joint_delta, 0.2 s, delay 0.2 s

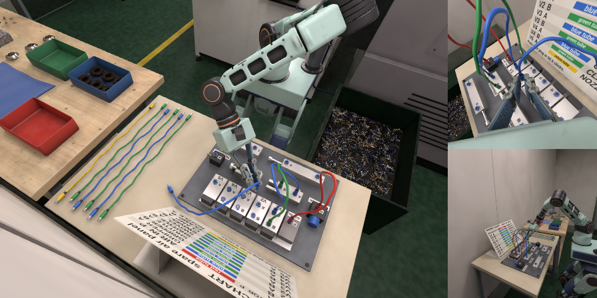R joints -51 48 -70 124 97 82 -135, 503 151 994, 29 64 -71, 91 -42 -1, 11. Torso joints 380. Base. Camera 860 223 1651, -51 -25 -82, -49 87 4

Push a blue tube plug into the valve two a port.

R503534547486556479487489
